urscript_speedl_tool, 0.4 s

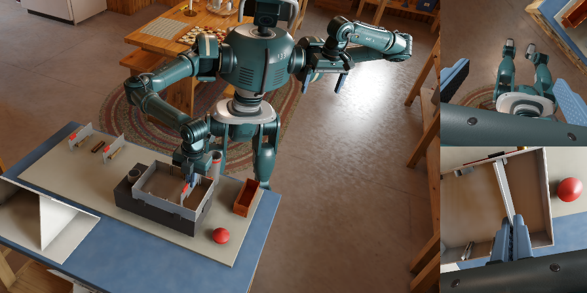R -19 802 747, -1 100 0, 93 0 -37, 2. L 396 582 1008, 0 100 0, -99 0 -14, 110. Base. Camera 1000, 6 65 76, 100 -9 0

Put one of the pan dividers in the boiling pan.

speedl(in_tool([0.001, -0.001, 0.025, -0.01, 0.00, 0.00]), a=5) # right
rq_move(255) # right
speedl(in_tool([0.000, 0.000, 0.000, 0.00, 0.00, 0.00]), a=5) # left
rq_move(0) # left
set_base([0.000, 0.000, 0.000])
